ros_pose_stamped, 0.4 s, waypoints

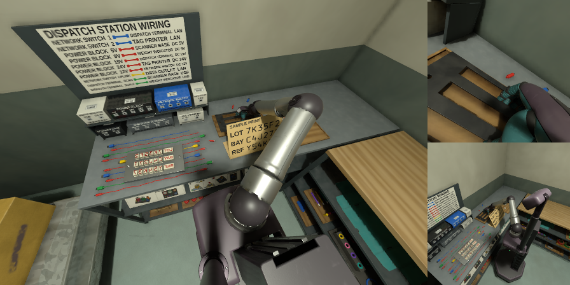R 630 -277 23, 2 11 -99, 100 -7 1, 72, tips 16 6 125, 21 93 126, 4 94 125, -13 94 122, -27 90 109. Base. Camera 10 129 773, 54 -18 -83, -32 -95 0
pose: {position: {x: 0.6305, y: -0.2766, z: 0.0231}, orientation: {x: -0.728, y: -0.683, z: -0.044, w: 0.031}}
gripper: {position: 0.0722}
thumb: {thumb_x: 0.0155, thumb_y: 0.0063, thumb_z: 0.1251}
index: {index_x: 0.0210, index_y: 0.0932, index_z: 0.1261}
middle: {middle_x: 0.0044, middle_y: 0.0938, middle_z: 0.1250}
ring: {ring_x: -0.0125, ring_y: 0.0938, ring_z: 0.1217}
little: {little_x: -0.0274, little_y: 0.0903, little_z: 0.1088}
base: {forward: 0.0000, left: 0.0000, turn_left: 0.000}

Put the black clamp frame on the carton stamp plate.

pose: {position: {x: 0.6293, y: -0.2767, z: 0.0413}, orientation: {x: -0.731, y: -0.681, z: -0.044, w: 0.031}}
gripper: {position: 0.0572}
thumb: {thumb_x: 0.0164, thumb_y: 0.0328, thumb_z: 0.1222}
index: {index_x: 0.0207, index_y: 0.0790, index_z: 0.1265}
middle: {middle_x: 0.0044, middle_y: 0.0847, middle_z: 0.1250}
ring: {ring_x: -0.0125, ring_y: 0.0905, ring_z: 0.1219}
little: {little_x: -0.0276, little_y: 0.0907, little_z: 0.1088}
base: {forward: -0.0002, left: -0.0003, turn_left: 0.000}
